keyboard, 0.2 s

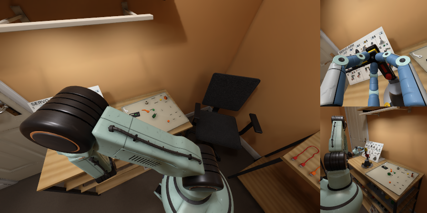R -350 502 321, -48 -4 87, 43 86 28, 16, tips 0 -18 145, 12 6 144, -14 9 145. Base. Head -48 48. Camera 1553, 0 74 67, 100 0 0

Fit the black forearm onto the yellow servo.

> a1 f1 w1 l1 x15
